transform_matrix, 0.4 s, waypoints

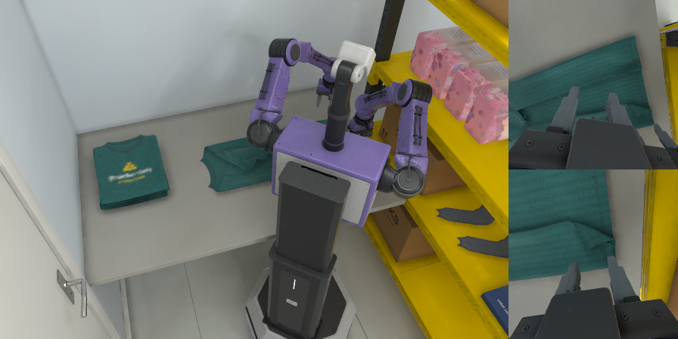R 485 -5 74, -3 3 -100, 69 -72 -5, 43. L 557 178 167, 7 9 -99, 24 -97 -7, 44. Base. Camera -931 -208 1423, 60 29 -75, 44 -90 0
right matrix: 0.718 0.695 -0.033 0.485 0.696 -0.718 0.031 -0.005 -0.002 -0.045 -0.999 0.074; gripper: 0.043
left matrix: 0.970 0.235 0.066 0.557 0.229 -0.969 0.092 0.178 0.086 -0.074 -0.994 0.167; gripper: 0.044
base: 0.000 0.000 0.000

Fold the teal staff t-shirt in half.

right matrix: 0.723 0.688 -0.063 0.491 0.691 -0.720 0.066 -0.020 0.000 -0.091 -0.996 0.051
left matrix: 0.827 0.552 0.105 0.636 0.529 -0.828 0.187 0.153 0.190 -0.099 -0.977 0.077
